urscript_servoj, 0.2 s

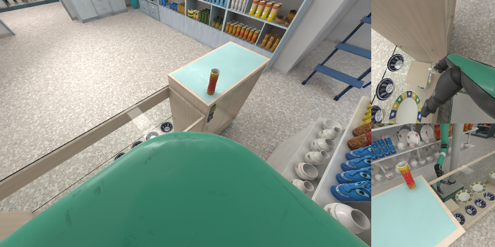R joints -42 -16 99 17 -60 55, 294 343 174, -47 56 -69, 84 3 -55, 119, tips 21 -14 152, 30 131 153, 5 132 154. Camera 76 52 1135, 36 40 -85, 75 -67 0
servoj([-0.7323, -0.2754, 1.7328, 0.3037, -1.0453, 0.9530])
rq_move(0)
set_thumb([0.021, -0.014, 0.152])
set_index([0.030, 0.131, 0.153])
set_middle([0.005, 0.132, 0.154])

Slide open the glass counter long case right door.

servoj([-0.8491, -0.3529, 1.7874, 0.2906, -1.0142, 1.0191])
rq_move(23)
set_index([0.030, 0.124, 0.155])
set_middle([0.006, 0.123, 0.156])
